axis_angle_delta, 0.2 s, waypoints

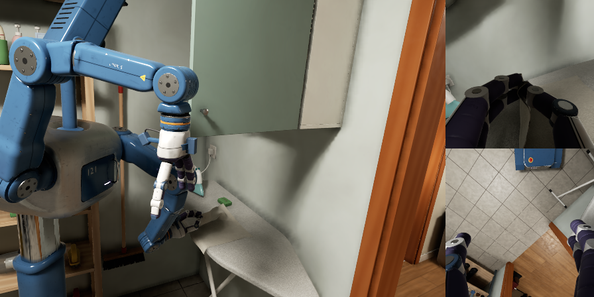R 546 -225 1329, 0 0 -100, 0 100 0, 126, tips 0 -75 146, 12 74 147, -12 74 147. L 398 353 967, 55 82 17, 79 -44 -44, 0, tips 0 7 147, 12 -5 148, -12 -6 147. Camera 800 -769 1601, -26 93 -26, 96 29 7

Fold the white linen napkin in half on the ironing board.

right position: 0.0 0.0 0.0; rotation: -0.01 -1.00 0.01 0.1
left position: 1.1 -0.5 -0.1; rotation: 0.18 0.84 -0.51 9.0; thumb: 0.0 -0.9 -0.4; index: 0.0 0.8 -0.3; middle: 0.0 0.6 -0.3
